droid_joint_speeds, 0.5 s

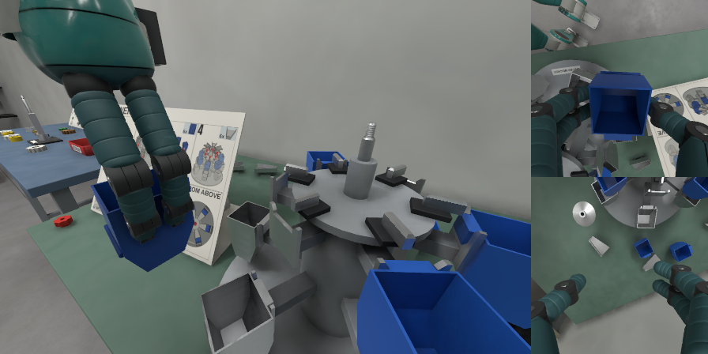R joints 77 116 -44 120 120 -99 16, 298 -409 388, -1 0 -100, 97 26 -1, 76, tips 0 -47 145, 12 46 147, -12 46 146. L joints 113 45 -90 116 -80 73 122, 361 31 226, 1 0 -100, 87 50 1, 50, tips 0 34 145, 12 -34 147, -12 -34 147. Torso joints 471. Base. Head -18 26. Camera 195 -28 314, 86 -28 -44, -31 -95 0

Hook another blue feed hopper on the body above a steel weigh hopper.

[0.00, 0.00, 0.00, 0.00, 0.00, 0.00, 0.00, 0.40, 0.000, 0.000, 0.000, 0.000, 0.000, 0.000, 0.000, 0.000, 0.000, 0.08, -0.37, 0.13, -0.08, 0.03, 0.04, -0.28, 0.72, 0.000, 0.000, 0.000, 0.000, 0.000, 0.000, 0.000, 0.000, 0.000, 0.000, 0.000, 0.000, 0.000, 0.00, 0.00]
